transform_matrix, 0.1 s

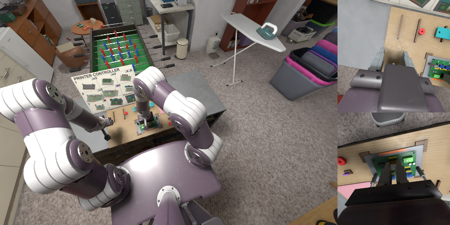R 379 4 60, 1 1 -100, 1 100 1, 17. L 437 255 133, 48 8 -87, 3 -100 -8, 49. Base. Camera 5 -21 808, 48 -17 -86, -33 -94 0
right matrix: -1.000 0.005 0.009 0.379 0.005 1.000 0.009 0.004 -0.009 0.009 -1.000 0.060; gripper: 0.017
left matrix: 0.878 0.027 0.479 0.437 -0.013 -0.997 0.080 0.255 0.479 -0.076 -0.874 0.133; gripper: 0.049
base: 0.000 0.000 0.000

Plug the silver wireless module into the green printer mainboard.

right matrix: -1.000 0.005 0.009 0.379 0.005 1.000 0.008 0.004 -0.009 0.008 -1.000 0.051; gripper: 0.000
left matrix: 0.878 0.027 0.478 0.438 -0.014 -0.997 0.081 0.255 0.479 -0.078 -0.875 0.132
